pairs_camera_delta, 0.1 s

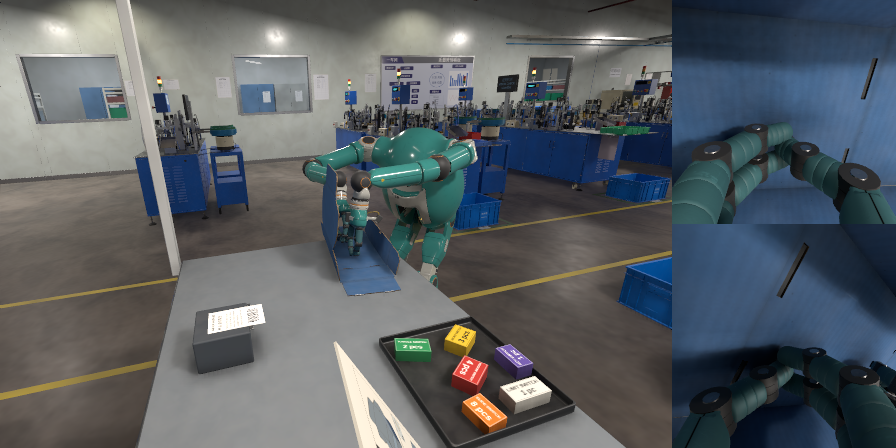R 27 55 1310, 9 97 -22, 62 -23 -75, 0, tips 0 -1 144, 12 3 145, -12 4 145. L 63 93 1174, -8 98 20, 18 21 -96, 0, tips 0 2 143, 12 -2 145, -12 -1 145. Base. Camera 1304, -3 -94 -33

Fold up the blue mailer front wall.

R: position x=+3 y=+16 z=+10 rotation rx=+1.5 ry=-0.3 rz=+0.2 thumb thumb_x=+0 thumb_y=+11 thumb_z=-6 index index_x=+0 index_y=-11 index_z=-3 middle middle_x=+0 middle_y=-8 middle_z=-3 | L: position x=-1 y=+2 z=+0 rotation rx=+0.0 ry=-0.1 rz=+0.1 thumb thumb_x=+0 thumb_y=-19 thumb_z=-12 index index_x=+0 index_y=+15 index_z=-8 middle middle_x=+0 middle_y=+16 middle_z=-9 | base forward=+0 left=+0 turn_left=+0.0
